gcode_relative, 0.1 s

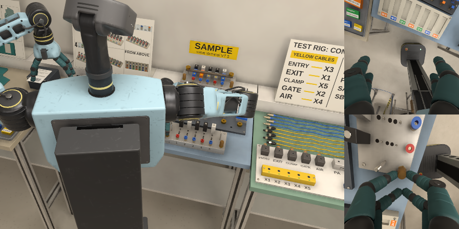R 346 -196 51, 0 0 -100, -99 12 0, 12, tips 19 -14 131, 19 15 131, -19 8 128, -19 -6 128. L 362 204 341, 0 0 -100, 0 -100 0, 112, tips 19 66 131, 19 -66 131, -19 -66 131, -19 66 131. Base. Camera -620 -89 992, 75 -11 -66, -11 -99 4

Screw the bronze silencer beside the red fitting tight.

T1 G91 G1 X-1.7 Y0.2 Z-0.4 A0.0 B0.1 C5.7 S14.5
T1 M100 (thumb) -0.1 -2.2 0.1
T1 M100 (index) 0.0 3.2 0.6
T1 M100 (middle) 0.0 2.2 0.2
T1 M100 (ring) 0.0 -2.2 0.0
